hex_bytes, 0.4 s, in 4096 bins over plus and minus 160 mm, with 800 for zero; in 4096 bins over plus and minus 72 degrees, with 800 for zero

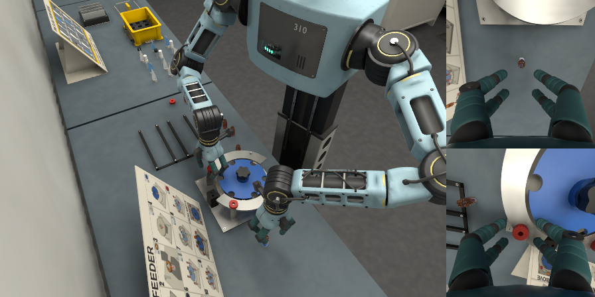R -55 810 616, 0 100 0, 64 0 -77, 44, tips 18 -30 131, 19 31 131, -19 30 131, -19 -30 131. L 114 789 382, 0 100 0, 89 0 46, 40, tips 19 28 131, 19 -29 131, -19 -28 131, -19 28 131. Base. Camera 1753, -1 76 65, 100 2 0

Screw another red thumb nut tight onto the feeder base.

8037FF7BB8018017639FE800800800800800800800800800800800800800800800800800800A3A800800800800800800800800800800800800800800800
